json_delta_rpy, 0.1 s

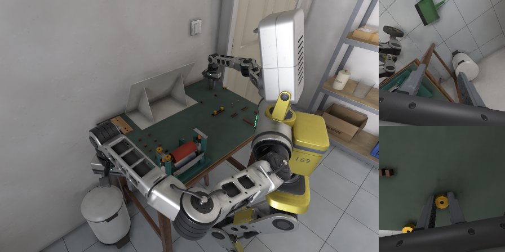R 428 -647 24, 0 -1 -100, 97 -24 0, 22. L 480 372 220, 1 0 -100, 98 20 1, 60. Base. Camera 158 684 805, 23 -72 -65, -95 -32 2

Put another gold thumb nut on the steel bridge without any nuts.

{"right": {"position": {"x": -1.4, "y": 8.0, "z": 7.0}, "rotation": {"roll": 0.0, "pitch": 0.0, "yaw": 2.0}, "grip": 0.00}}
